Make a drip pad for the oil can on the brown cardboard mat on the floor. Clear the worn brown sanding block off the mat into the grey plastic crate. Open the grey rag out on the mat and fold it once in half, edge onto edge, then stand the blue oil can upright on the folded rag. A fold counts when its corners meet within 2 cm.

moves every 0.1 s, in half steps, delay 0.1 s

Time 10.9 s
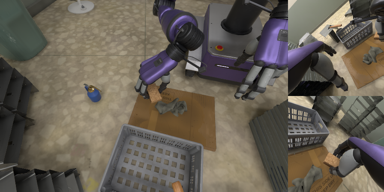C558 R513653353499600502406500466056t526537718i542619719m511619719r482574598l461573589e533601486 L613618350500600501527500596168t526519716i541318718m511317719r483430616l463431605e726604405

R485452408496462497500e443480443
R483452409495462498500e445476446
R484454410495462498500e446476448
R485456416494462497500e449474453
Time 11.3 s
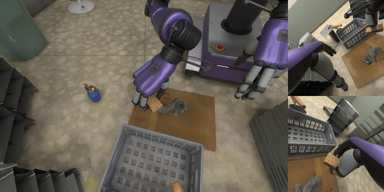C558 R510644333499600503419501441056t526537718i542619719m511619719r482574598l461573589e520596472 L613618350500600500527500596168t526519716i541318718m511317719r483430616l463431605e726604405

R487460420494464497500e452472458
R485466419492464498500
R485472412492464498500
R481482405492466498500
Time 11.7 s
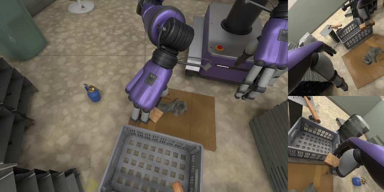C558 R507638315499600504439503421056t526537718i542619719m511619719r482574598l461573589e509589460 L613617350499600500527500596168t526519716i541318718m511317719r483430616l463431605e726604405

R482488398492466498500
R482496398490466499500
R482502398488466500500
R484506401488464500500
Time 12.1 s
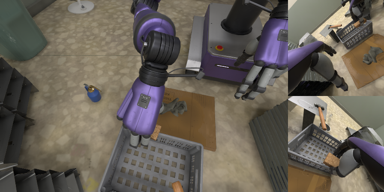C558 R504637294499600506463505407056t526537718i542619719m511619719r482575598l461573589e502582444 L613618350499600500527500596168t526519716i541318718m511317719r483430616l463431605e726604405

R483510404487466498500
R484522415487468498500
R486540430486472499500
R492566452487484501500t503518497r500501499
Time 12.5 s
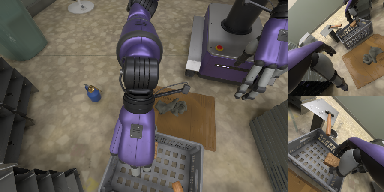C558 R500642274500600506490506401056t526537718i542619719m511619719r482575598l461573589e499573427 L613618350499600500527500596168t526519716i541318718m511317719r483430616l463431605e726604405

R493590472
R498606488
R499608498488504502500
R501604502e536526498
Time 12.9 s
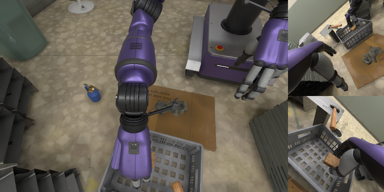C558 R499662268501600505495505400056t527536718i542619719m511619719r483575598l461573589e504572419 L613618350500600501527500596168t526519716i541318718m511317719r483430616l463431605e726604405

R502598503e537518488
R500588504e539514483
R501572502
R501554502
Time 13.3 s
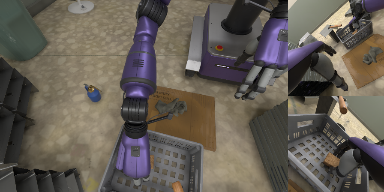C558 R499683268501600503495503400056t527536718i542619719m511619719r483575598l461573589e510575417 L613618350500600501527500596168t526519716i541318718m511317719r483430616l463431605e726604405

R502540503
R501518502
R501504502
hold
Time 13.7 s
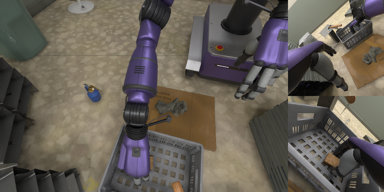C558 R499691268500600501494501400056t527536718i542619719m511619719r483575598l461573589e514576414 L613618350500600501527500596168t526519716i541318718m511317719r483430616l463431605e726604405

Rt501519497
hold
hold
R503494501
hold
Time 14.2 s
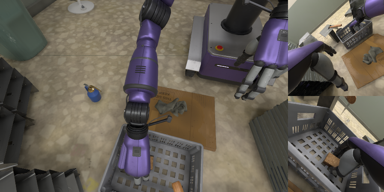C558 R499691268499600500494500400056t527537718i542619719m511619719r483575598l461573589e514577415 L613618350500600501527499596168t526519716i541318718m511317719r483430616l463431605e726604405

R501494502
hold
hold
R501498502
R501504502
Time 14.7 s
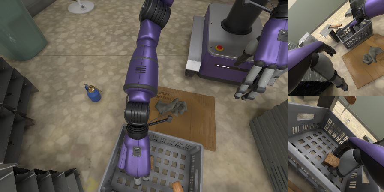C558 R499690268499600500494500400056t527537718i542619719m511619719r483575598l461573589e514577416 L613618350500600501527499596168t526519716i541318718m511317719r483430616l463431605e726604405

R501508502
R501508502
R501496502
R502496503
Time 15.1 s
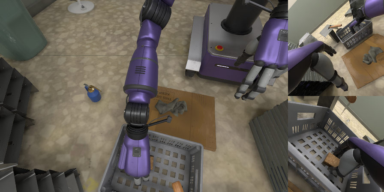C558 R499691268500600500494500400056t527536718i542619719m511619719r483575598l461573589e515576414 L613617350500600501527500596168t526519716i541318718m511317719r483430616l463431605e726604405

hold
hold
hold
hold
Rt500513498i499494499m500494499
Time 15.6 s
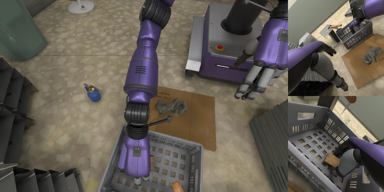C558 R499691268499600500494500400056t527536718i542619719m511619719r483575598l461573589e514577415 L613618350500600501527500596168t526519716i541318718m511317719r483430616l463431605e726604405

Rt500504500i500498500m500498500
Rt500499500i500501500m500501500
Rt500498500i500502500m500502500
Rt500497500i500504500m500503500
Rt500496500i500505500m500505500r500500501l500500501
Rt500491500i500515500m500512500r500499503l500499503
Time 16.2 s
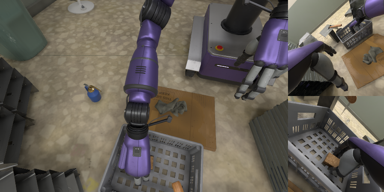C558 R499691268499600500494500400062t526534718i542622720m511622720r483575598l461573589e514577415 L613618350500600501527500596168t526519716i541318718m511317719r483430616l463431605e726604405

Rt500494499i499515499r500496511l501496509
Rt500497500i499513499r500498507l501498506
Rt500503500i500502500r500495507l502498509
Ri500497500r500497506l502499507
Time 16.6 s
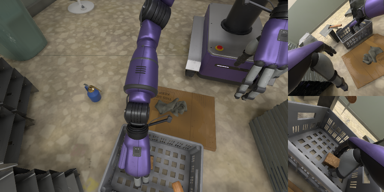C558 R499691268499600500494500400083t526527718i541638719m511633719r483572607l461570596e514577415 L613618350500600501527499596168t526519716i541318718m511317719r483430616l463431605e726604405

Ri500495501l502498505
Ri500497500r500500503l500500503
Rr500501503l500500502
hold
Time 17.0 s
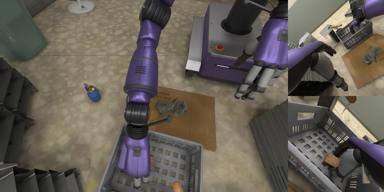C558 R499691268499600500494500400078t526530718i541635720m511634719r483569612l463568603e514577415 L613618350500600501527500596168t526519716i541318718m511317719r483430616l463431605e726604405

R501490502t500505500i500495500m500494500r500501502 L501502502500502500500t500495501i500508501m500505500
R501466502t500512500i500488500m500487500 L504518500497508502500t500488502i500515501m500512500
R501438502t500512500i500488500m500487500 L511536499495514503500t500488501i500514500m500512500
R500410500t500511500i500488500m500487500 L515554498494522506500t500487500i500511500m500512500
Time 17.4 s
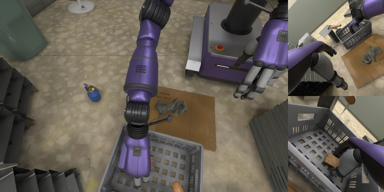C558 R499689269499600500494500400067t526535718i541629719m511627720r483570615l463569604e513577417 L614619350500600500529500596162t527513717i541327720m511323719r483430616l463431605e728604404

R500396500t500510500i500488500m500488500 L517566497490526508500t500490500i500512500m500512500e608500488
R500388500t500510500i500489500m500494500 L519574496489528509500t500488500i500513500m500512500
R501388502t500504500i500495500m500495500 L520576498490530510500t500488500i500512500m500512500
R501390502t500505500i500497500 L521578497492532511500t500489500i500512500m500512500
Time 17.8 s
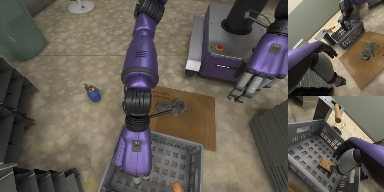C558 R499668268498600498493498400037t526548718i541613719m511612720r483570615l463569604e507576424 L616633349497600494546506588130t526497718i541344719m511339719r483430616l463431605e747605402

R501390506t500504499m500497499l501500499 L521576497492530511500t500489500i500512500m500512500e613478476
R505392522t501510497i499494499m499495498r500501496l501500496 L519572496492528511500t500490500i500512500m500512500e600476474
R512404546505496497500t500501500i500499500m499500500r500500501l501500500 L519566496492526511500t500490500i500512500m500512500e586476477
R520434573505490497500i500501500m500502501l500500501 L517556497494522510500t500490500i500512500m500512500e570476482
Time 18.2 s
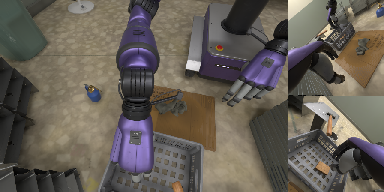C558 R500644270498600498493498400027t527555717i541609719m511609719r483570614l463569603e500573427 L620649348492599489565513575100t527483718i541359719m511354719r483430616l463431605e768601397

R525462594505486497500 L515546498494518510500t500490500i500512500m500512500e556480485
R529486605507486496500e464496571 L511534499496514509500t500490500i500512500m500512500e539484487
R530504607509486495500 L507526501498510505500t500490500i500512500m500512500e525488488
R530510607509488495500 L503512498t500490500i500512500m500512500e511492491
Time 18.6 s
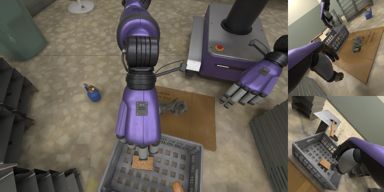C558 R505634289497600496500496400030t526553718i541610719m511610720r483570616l463569604e491574445 L622660347486598487575519563072t527471718i541375719m511370719r483430616l463431605e780597394

R528512608509488495500 L500502500499500503500t500489500i500511500m500512500e503498496
R530520607509488495500 Lt500489500i500505500m500512500
R529532605509488495500 L501498502t500489500i500504500m500505500
R530544603507488496500 Lt500489500m500504500
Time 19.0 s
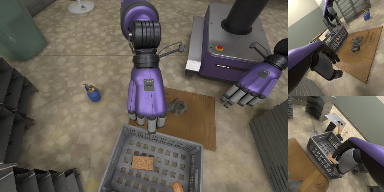C558 R511636311498600497509497400030t526553718i541610719m511610720r483570616l463569604e485572466 L622662347484598487576521562044t527457718i541389720m511386719r483430616l463431605e782596394

R529552596507488496500 Lt500495499i500505499m500503499r500500498l500500498
R527566590508488498500 Lt500497500i501500500m500502500r499500500l500501500
R526574584506488499500 Lt500495498i500502499m500502499r500500499l500500499
R524580580506488499500 L500498500t501488497i499504499m500505498r500499496l501499496
